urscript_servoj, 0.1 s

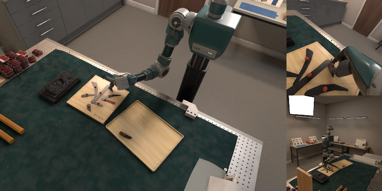R joints 8 5 19 97 -47 -113 125, 364 -441 852, 14 -39 -91, -90 -44 5, 2, tips 16 34 125, 16 57 126, 6 44 68, -10 41 60, -21 40 55. Torso joints 782. Base. Camera 1005 107 1811, -56 -26 -78, -50 86 7
servoj([0.1430, 0.0817, 0.3402, 1.6893, -0.8165, -1.9729, 2.1834])
rq_move(251)
set_thumb([0.016, 0.034, 0.125])
set_index([0.016, 0.057, 0.126])
set_middle([0.006, 0.044, 0.068])
set_ring([-0.010, 0.041, 0.060])
set_little([-0.021, 0.040, 0.055])
set_torso([0.782])
set_base([0.000, 0.000, 0.0000])

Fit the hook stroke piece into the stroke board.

servoj([0.1281, 0.0809, 0.3444, 1.7091, -0.7948, -1.9573, 2.1658])
rq_move(255)
set_thumb([0.016, 0.039, 0.123])
set_index([0.016, 0.052, 0.124])
